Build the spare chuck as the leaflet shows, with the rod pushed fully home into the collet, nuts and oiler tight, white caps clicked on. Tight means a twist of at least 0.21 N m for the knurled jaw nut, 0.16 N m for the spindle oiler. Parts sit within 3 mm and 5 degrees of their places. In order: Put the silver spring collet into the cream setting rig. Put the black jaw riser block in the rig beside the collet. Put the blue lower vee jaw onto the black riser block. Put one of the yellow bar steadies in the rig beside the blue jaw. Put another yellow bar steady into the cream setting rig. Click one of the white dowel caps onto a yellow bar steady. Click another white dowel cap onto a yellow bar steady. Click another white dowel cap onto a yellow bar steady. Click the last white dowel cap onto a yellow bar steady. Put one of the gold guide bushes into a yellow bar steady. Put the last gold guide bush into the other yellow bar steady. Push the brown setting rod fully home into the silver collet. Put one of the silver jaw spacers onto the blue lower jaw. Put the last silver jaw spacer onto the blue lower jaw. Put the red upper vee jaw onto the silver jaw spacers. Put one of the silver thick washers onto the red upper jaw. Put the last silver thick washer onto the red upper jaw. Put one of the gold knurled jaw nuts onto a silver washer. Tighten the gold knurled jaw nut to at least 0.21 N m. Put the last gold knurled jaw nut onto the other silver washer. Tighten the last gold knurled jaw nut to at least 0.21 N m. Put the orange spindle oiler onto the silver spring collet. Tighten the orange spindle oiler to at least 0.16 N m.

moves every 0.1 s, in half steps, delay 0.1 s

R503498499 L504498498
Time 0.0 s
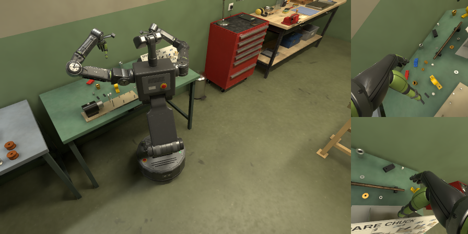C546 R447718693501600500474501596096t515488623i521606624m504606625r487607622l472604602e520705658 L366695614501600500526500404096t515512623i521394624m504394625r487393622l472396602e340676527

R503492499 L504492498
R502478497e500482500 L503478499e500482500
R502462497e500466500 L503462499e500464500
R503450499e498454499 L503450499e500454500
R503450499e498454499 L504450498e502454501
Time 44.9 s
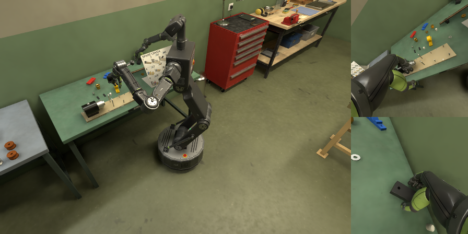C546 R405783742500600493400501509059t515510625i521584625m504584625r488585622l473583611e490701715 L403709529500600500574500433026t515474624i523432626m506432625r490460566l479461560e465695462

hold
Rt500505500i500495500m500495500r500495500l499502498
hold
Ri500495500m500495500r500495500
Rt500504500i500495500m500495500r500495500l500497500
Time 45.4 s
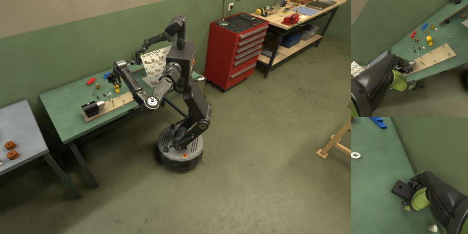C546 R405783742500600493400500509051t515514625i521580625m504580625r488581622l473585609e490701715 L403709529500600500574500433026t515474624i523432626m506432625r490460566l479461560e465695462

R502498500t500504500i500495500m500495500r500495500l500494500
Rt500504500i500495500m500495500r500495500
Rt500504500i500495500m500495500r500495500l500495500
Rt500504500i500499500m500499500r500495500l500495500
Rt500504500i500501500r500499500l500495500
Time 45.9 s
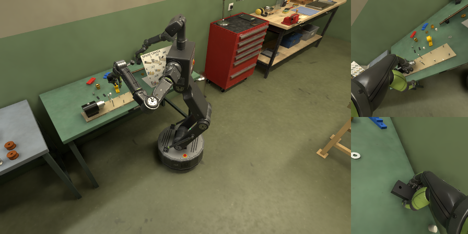C546 R405783742499600493400500509039t515519625i521574626m504574626r488574622l472578609e490701715 L403709529500600500574500433026t515474624i523432626m506432625r490460566l479461560e465695462

Rt500505500l500495500
Rt500510498i500493499m500495499r500498499l500495500
Rt501521494i500486497m500491497r500496499l500496500
Rt503529490i499482496m500488497r500494499
Rm500490497
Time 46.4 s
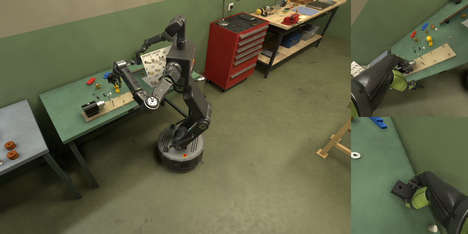C546 R405783742500600493400500509035t515523624i521573625m504573625r487573622l472570609e490701715 L403709529500600500574500433026t515474624i523432626m506432625r490460566l479461560e465695462

Rt503530490i499483496m500489497l500498500
Rr501495499
Ri500482496
R502492500
R502472500
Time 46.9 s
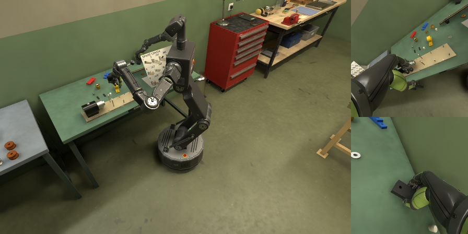C546 R406783742500600493400500509034t516523624i521572626m503572625r488572622l472568609e490701715 L403709529500600500574500433026t515474624i523432626m506432625r490460566l479461560e465695462

R502446498
R499418496
R505402493t500530489m501490497
R507400492e520450508 Le498502500
R507408492
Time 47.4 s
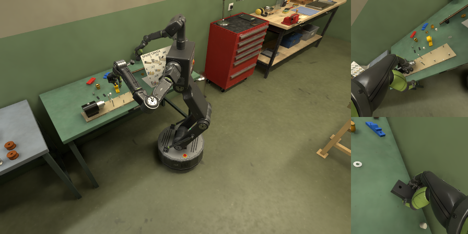C546 R406767741499600493400500509034t517523624i521572626m504572625r488571622l472568609e497690718 L403709529500600499574500433026t515474624i523432626m506432625r490460566l479461560e466695462

R503424493
R503442495
R504464497
hold
hold
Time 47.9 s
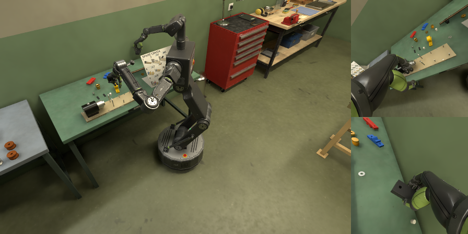C546 R407753741500600493400500509034t516523624i521572626m504572625r488572622l472568609e500686719 L403709529500600499574500433026t515474624i523432626m506432625r490460566l479461560e466695462

hold
hold
hold
R501490494t499530490
hold
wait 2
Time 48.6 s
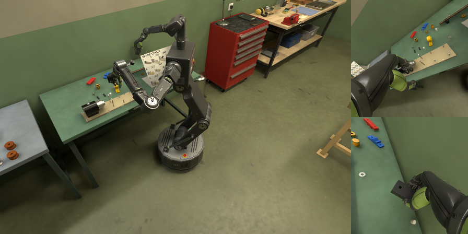C546 R406753740500600493400500509034t515523624i521572626m504572625r488572622l472568609e500686719 L403709529500600499574500433026t515474624i523432626m506432625r490460566l479461560e466695462

B502503504
B507511516
B513522533
B519532549
B523540560
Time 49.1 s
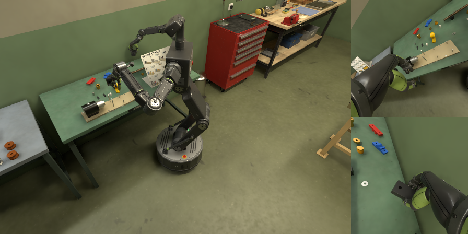C546 R387753723500600492400500500034t515523624i521572626m504572625r488572622l472568609e481685709 L402709513499600499580500440026t515474624i523432626m506432625r490460566l479461560e471694450

B524544565
B524544564
B522540559
B519532549
B513522534
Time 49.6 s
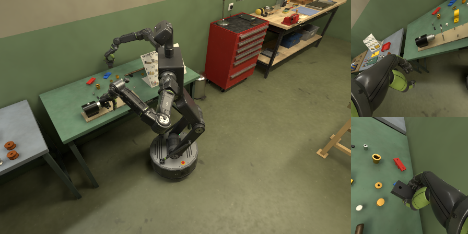C546 R343752667502600494403501477034t515523624i521572626m504572625r488572622l472568609e439686678 L406710466500600500591500460026t515474624i523432626m506432625r490460566l479461560e488694423

B506511516
hold
hold
hold
hold
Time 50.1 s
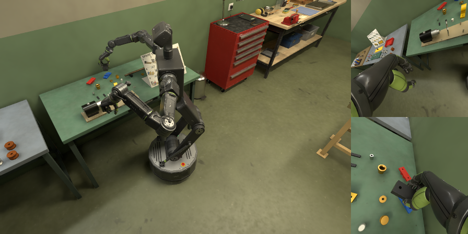C546 R340753662502600493403500475034t515523624i521572626m504572625r488572622l472568609e434686674 L408709463500600499593500462026t515474624i523432626m506432625r490460566l479461560e490694420

hold
hold
hold
hold
hold
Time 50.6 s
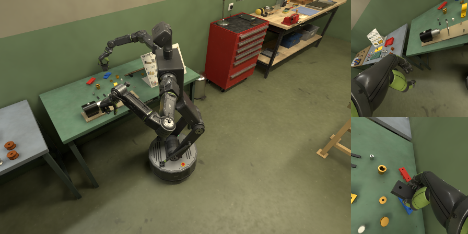C546 R339753661502600493403500475034t515523624i521572626m504572625r488572622l472568609e434686673 L407709462500600500593500462026t515474624i523432626m506432625r490460566l479461560e490695420

R513490467500496500500
R524486431500492500500
R531482405500488500500
R535482398502488500500
R535482392500488500500t502530490r499495499
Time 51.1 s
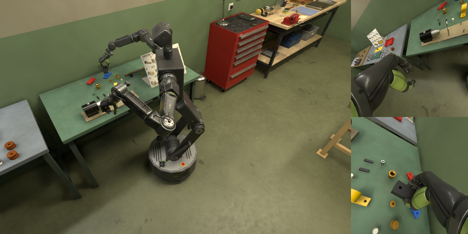C546 R344751643503600494405500467034t515523624i521572626m504572625r488572622l472568609e436683675 L407709462500600499593500462026t515474624i523432626m506432625r490460566l479461560e490695420

R535482394500488500500
R535486394500486500500
R535488394500486500500
R535490394500488500500
R537492394500488502500e471482476
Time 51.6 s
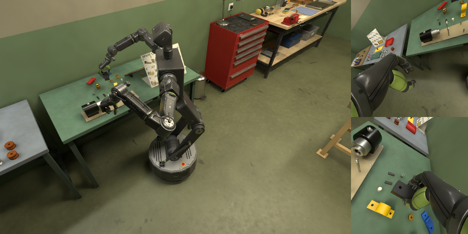C546 R353749614503600494410500456034t515523624i521572626m504572625r487572622l472568609e433681672 L407709462500600499593500462026t515474624i523432626m506432625r490460566l479461560e489695420

R537496394498488500500
R535498396498488500500
R535500396500486500500
R537502394500486500500e452490451
R537504396500488500500e451490445
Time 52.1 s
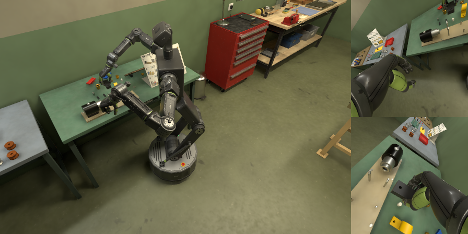C546 R364751582504600495417500444034t515523624i521572626m504572625r487572622l472568609e422678662 L407709462500600499593500462026t515474624i523432626m506432625r490460566l479461560e489695420

R534502400500488500500e454496443
R530502413500490500500e461498448
R524498433498492502500e471500460
R515496466e485502478
Re495500491
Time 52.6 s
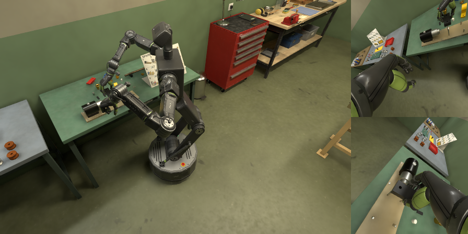C546 R369753564504600495421500439034t515523624i521572626m504572625r487572622l472568609e412677650 L407709461500600500593500462026t515474624i523432626m506432625r490460566l479461560e489695420

hold
hold
hold
R502494500
hold
hold
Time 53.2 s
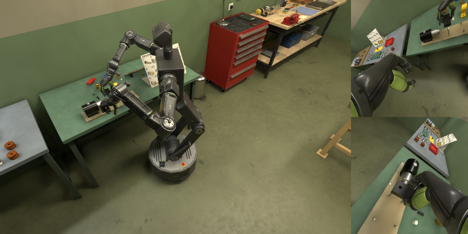C546 R369753564504600494421500439034t515523624i521572626m504572625r487572622l472568609e412677650 L407709461500600500593500462026t515474624i523432626m506432625r490460566l479461560e489695420

hold
hold
R503494505
R503494506
hold
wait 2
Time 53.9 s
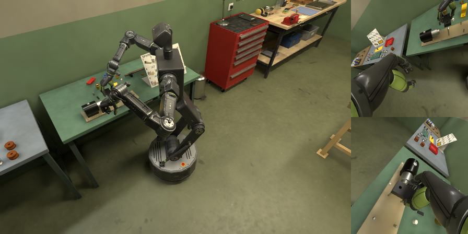C546 R370753565504600494421500439034t515523624i521572626m504572625r487572622l472568609e413678650 L407709461500600500593500462026t515474624i523432626m506432625r490460566l479461560e489695420

R502494500
R504498501502496500500
R504502499502494498500
R504504499500496498500
R504504499500496498500
R504504501
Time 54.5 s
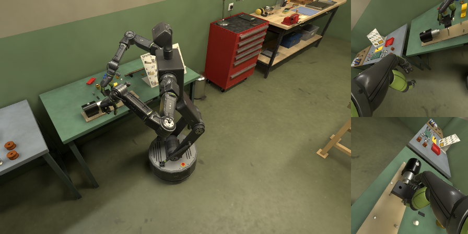C546 R370755564506600495423502436034t515523624i521572626m504572625r487572622l472568609e412678649 L407709461500600500593500462026t515474624i523432626m506432625r490460566l479461560e489695420

R504502501t500530490i500483495r501495499
R504504503
R504504503
R504506503
R504506503
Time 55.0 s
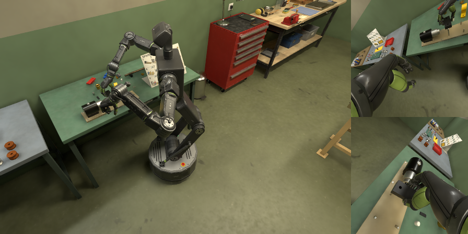C546 R370757564506600496423502436034t515523624i521572625m504572625r487572622l472568609e411680649 L407709461500600500593500462026t515474624i523432626m506432625r490460566l479461560e489695420

R504504503
R504504503
R504504503
R504506503
R504506503
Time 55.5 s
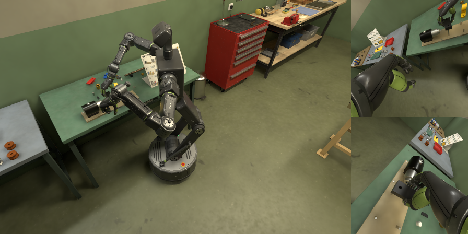C546 R370761564506600496423502436034t515523624i521572625m504572625r487572622l472568609e411682649 L407709461500600500593500462026t515474624i523432626m506432625r490460566l479461560e489695420

R504504503
R504504503
R504494503
hold
hold
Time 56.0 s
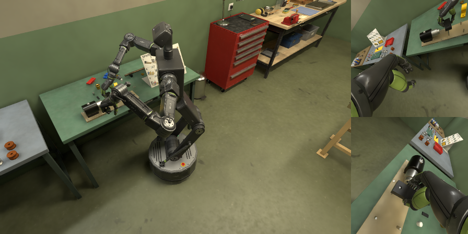C546 R370761564506600496423502436034t515523624i521572625m504572625r487572622l472568609e411682649 L407709461500600500593500462026t515474624i523432626m506432625r490460566l479461560e489695420

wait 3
R502494502
hold
R500496502
R500500502
R502502502
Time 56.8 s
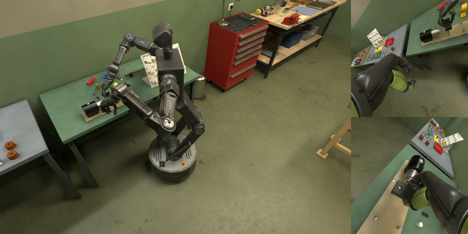C546 R370761564506600496423502436034t515523624i521572625m504572625r487572622l472568609e411682648 L408709461500600500593500462026t515474624i523432626m506432625r490460566l479461560e489695420

R502502502
R502500502
hold
hold
hold
R502512502
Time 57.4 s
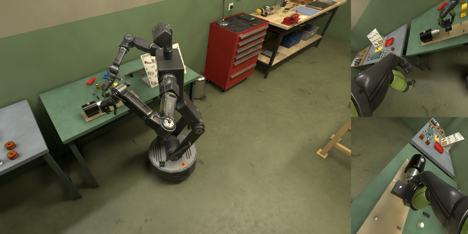C546 R370763564506600496423502436034t515523624i521572625m504572625r487572622l472568609e411683648 L407709461500600500593500462026t515474624i523432626m506432625r490460566l479461560e489695420

R502532502
R502542502
R502540502
R502538502
R502532502
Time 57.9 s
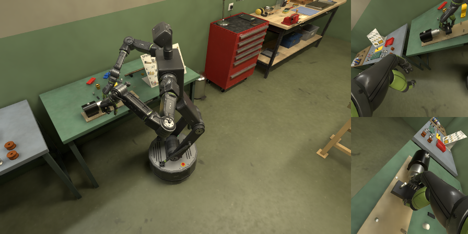C546 R370773564506600496424502436034t515523624i521572625m504572625r487572622l472568609e409691647 L407709461500600500593500462026t515474624i523432626m506432625r490460566l479461560e489695420

R502520502t502530490r501495499
R502510502
R502502502
hold
hold
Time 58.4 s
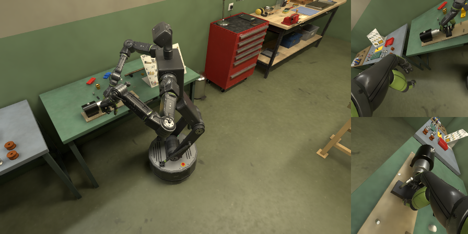C546 R370779564506600496423502436034t515523624i521572625m504572625r488572622l472568609e409694646 L407709461500600500593500462026t515474624i523432626m506432625r490460566l479461560e489695420

R502500500t500516496i499491498m500495498r500498499
Rt500499500i500499500m500499500r500499500
R504498503t500498500i500503500m500503500r500503500l500502500
Rt500497500i500505500m500505500r500505500l500505500e498494498
Rt500493500i500507500m500508500r500507500l500511500
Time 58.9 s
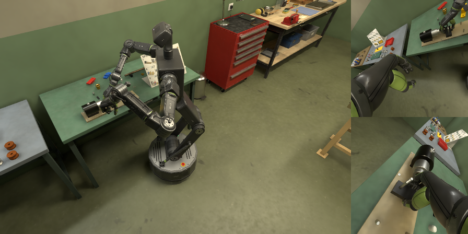C546 R370779564506600495423502436040t515520624i521575625m504574625r488574622l472570609e409694646 L407709461500600500593500462026t515474624i523432626m506432625r490460566l479461560e489695420

Rt500494500i500506500m500507500l500510500
Rt500497500i500501500m500507500r500502500
hold
R498480502t500501500i500498500
R498450502
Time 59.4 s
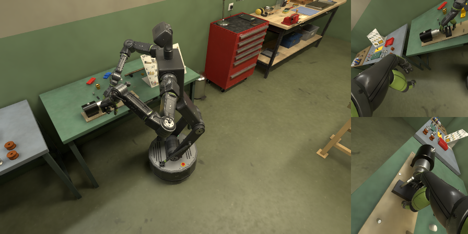C546 R371779564506600496424502436049t515515624i521579625m504579625r488579622l472580609e409693646 L408709462500600500593500462026t515474624i523432626m506432625r490460566l479461560e489695420

R496424499
R496410497m499506499e507442509
R498422516500502500500t500494500i500506500m500505500r500506500l501504500e514446516
R490440543500510500500m500502500e524462532
R482466570500516500500e532482545
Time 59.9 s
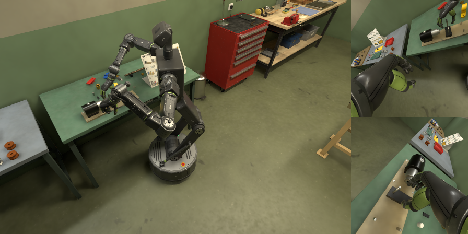C546 R369760566505600495422501437055t515512625i521581625m504585625r488582622l473583609e413681651 L407710461500600500593500462026t515474624i523432626m506432625r490460566l479461560e489695420

R475488591500520500500l500503500e536494547
R469502603500524500500l499503500
R467506604500526500500
R467504602498524500500
R470506601500524500500e537506538
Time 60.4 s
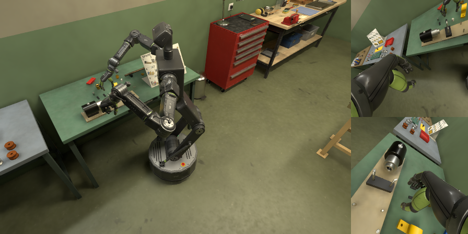C546 R361758592504600494411501455060t515509624i521584625m504585625r488584622l472587609e424682665 L407709462500600500593500462026t515474624i523432626m506432625r490460566l479461560e489695420

R469508603500526500500e530504529
R468508600500524500500e527506524
R470510601500524500500e525510522
R470512601500524502500e524516519
R468512600500524502500e520524517
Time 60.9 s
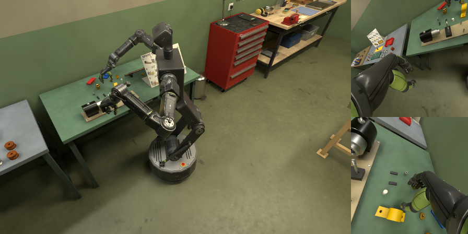C546 R352761619503600493403501477060t515509624i521584625m504585625r488584622l472587609e432685672 L407709462500600500593500462026t515474624i523432626m506432625r490460566l479461560e489695420

R470516601500526500500e511522510
R470516601502526500500e507510505
R470518599502524502500e498510500
R470520597500524502500e494512497
R470522597500524500500e487514492
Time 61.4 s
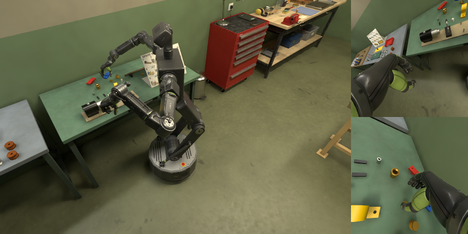C546 R342767650500600492400500503060t515509624i521584625m504585625r488584622l472587609e433689673 L407709462500600500593500462026t515474624i523432626m506432625r490460566l479461560e489695420

R468520597500524500500e482518485
R468520598502524502500e478520483
R473518589502522502500
R478514572500518502500
R485510546500512500500
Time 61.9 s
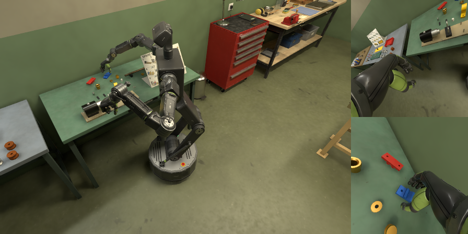C546 R334772673499600492402500522060t515509624i521584625m504585625r488584622l472587609e428695669 L407709462500600499593500462026t515474624i523432626m506432625r490460566l479461560e489695420

R495502520502506500500
hold
hold
hold
R502498500
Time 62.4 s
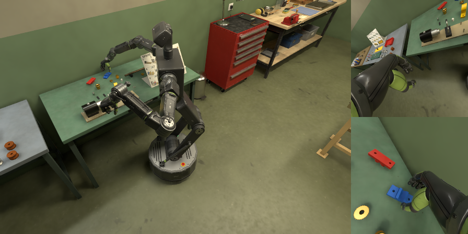C546 R333773677498600493403500526060t515509624i521584625m504585625r488584622l472587609e427696668 L408709462500600499593500462026t515474624i523432626m506432625r490460566l479461560e489695420

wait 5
R502496498
hold
R502496498
hold
hold
R503524496
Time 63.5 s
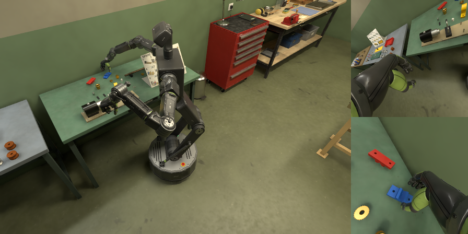C546 R333773677498600493403500526060t515509624i521584625m504585625r488584622l472587609e427696668 L407709462500600499593500462026t515474624i523432626m506432625r490460566l479461560e489695420

R501548492
R501554492
R501542494
R503522496
R502506498
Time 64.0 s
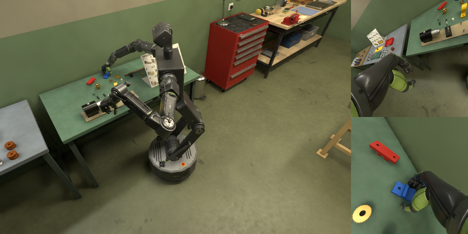C546 R332785675498600493403500526060t515509624i521584625m504584625r488584622l472587609e424702664 L407709462500600499593500462026t515474624i523432626m506432625r490460566l479461560e489695420

hold
R504498501t500505500i500495500m500495500r500495500l500495500
hold
Rt500505500i500495500r500495500l500495500
Rt500504500i500495500m500495500r500495500l500495500
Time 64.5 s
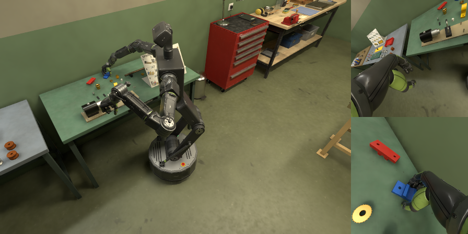C546 R333785675498600493403500526051t515514624i521579625m504580625r488580622l472582609e424703664 L407709462500600499593500462026t515474624i523432626m506432625r490460566l479461560e489695420

Rt500504500i500495500r500495500l500495500
Rt500504500i500495500m500495500r500495500l500495500
Rt500504500i500495500m500496500r500495500l500495500
Rt500504500i500499500m500496500r500495500l500495500
Rt500504500m500496501r500501500l500495500
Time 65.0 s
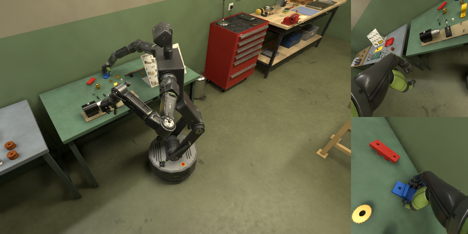C546 R333785675498600493403500526039t515520625i521573626m504574625r488573622l472573609e424703664 L407709462500600500593500462026t515474624i523432626m506432625r490460566l479461560e489695420

Rt500501500i500501500m500496501r500502500l500495500
Rt500505499i500497499m500499500r500499500l500498500
Rt501517496i500490498m500496498
Rt502528492i500485497m500493497r500496499
Rt503530490i499483496m500491497r500495499
Rt503530490i499483496m500491497l500499500
R502492498
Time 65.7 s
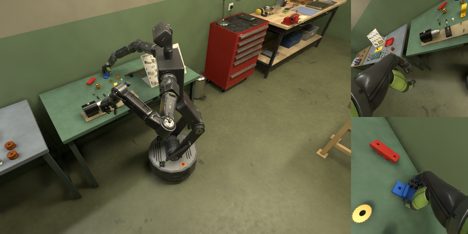C546 R333785675498600493403500525034t515523624i521572625m504573625r487573622l472570609e424703664 L407709462500600499593500462026t515474624i523432626m506432625r490460566l479461560e489695420

R502466498500498500500
R503436492m500491497e512456518
R510414471502494502500e520442527
R521408448502488502500e530444529 Le496502499
R525410437500484500500t501529490i500482495r500495499e531450525
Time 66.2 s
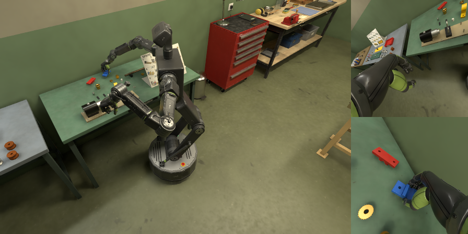C546 R334772671498600494402500522034t517523624i521573625m504572625r487572622l472569609e430691670 L407709462500600499593500462026t515474624i523432626m506432625r490460566l479461560e489695420

R526416431500484500500
R524418429500484500500
R524420429498482500500
R527430423498480500500
R530442415500480498500t500529490
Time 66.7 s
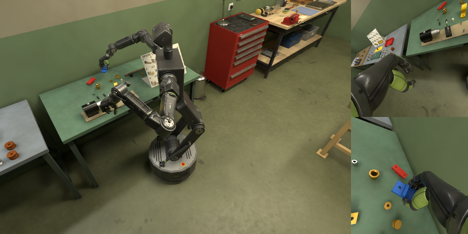C546 R340752653499600493400499506034t517523624i521572625m503572625r487571622l472569609e437684675 L407709462500600499593500462026t515474624i523432626m506432625r490460566l479461560e489695420

R530458413500480498500
R530474417500480500500
R527486425500482500500e495488495
R526492431500482500500e491486493
R529494421500478500500
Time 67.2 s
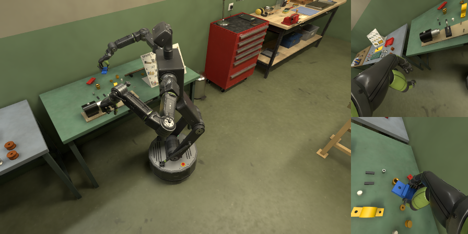C546 R348745631500600494401500488034t516523624i521572625m503572625r487571622l472569609e437681675 L407709462500600500593500462026t515474624i523432626m506432625r490460566l479461560e489695420

R533496410500474500500t499529490
R533496406498472500500
R531496411498472500500
R527496425500474500500e473490478
R526498433500476500500e475488478
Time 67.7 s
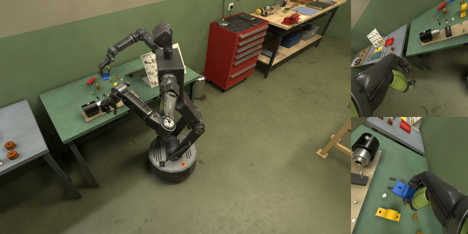C546 R356745607502600494407500464034t515523624i521572625m503572625r487572622l472569609e431680671 L407709462500600499593500462026t515474624i523432626m506432625r490460566l479461560e489695420

R529502425500476500500e471494476
R533508412500476500500e462496466
R533514406500478500500e457496460
R535522406500482500500e456502455
R535528408500486500500e454508451
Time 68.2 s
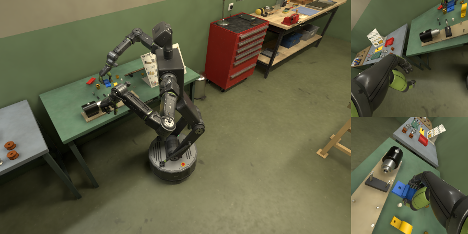C546 R364748584504600495417500445034t515523624i521572625m503572625r487572622l472569609e421679661 L407709462500600499593500462026t515474624i523432626m506432625r490460566l479461560e489695420

R532530414498488500500e455514447
R528524427498490500500e462514452
R522518445500494502500e470510457
R514508472500496502500
R507500493
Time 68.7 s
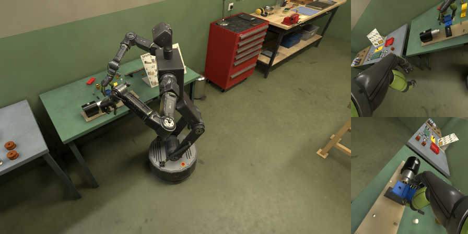C546 R371756564504600495422500437034t515523624i521572625m503572625r487572622l472569609e412682650 L407709461500600500593500462026t515474624i523432626m506432625r490460566l479461560e490694420

hold
hold
hold
hold
hold
hold
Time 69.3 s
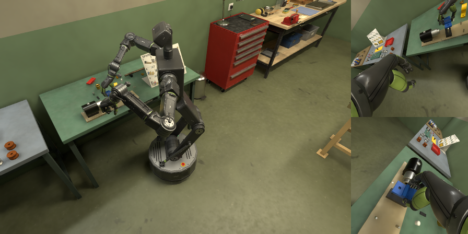C546 R371756564504600495423500437034t515523624i521572625m503572625r487572622l472569609e412682650 L407709461500600500593500462026t515474624i523432626m506432625r490460566l479461560e490694420

R501496504
hold
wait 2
R502496502
R498500502498498498500
R498504502
